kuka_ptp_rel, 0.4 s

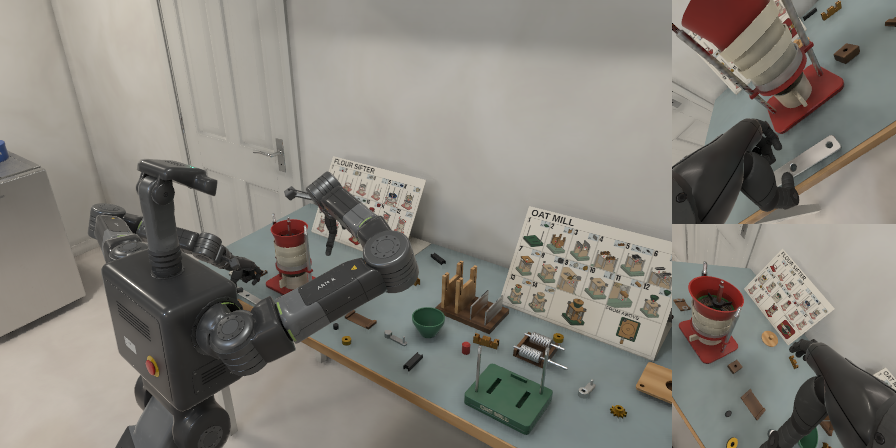R joints 115 30 -89 103 -97 73 -127, 489 -24 272, -2 1 -100, 91 42 -1, 96, tips 13 -27 114, 21 122 114, 4 122 115, -13 123 111, -29 119 91. L joints 89 80 -107 134 38 -59 73, 389 297 29, 0 0 -100, -100 -2 0, 21, tips 16 -22 106, 17 -73 107, 6 -43 74, -10 -40 66, -21 -39 60. Torso joints 260. Base. Camera -407 -965 991, 61 64 -46, 70 -71 -6

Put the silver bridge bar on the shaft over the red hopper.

L: PTP_REL {A1 -2.66, A2 -0.95, A3 -0.92, A4 -1.43, A5 -3.67, A6 1.71, A7 2.08}
L: GRIP(21.4)
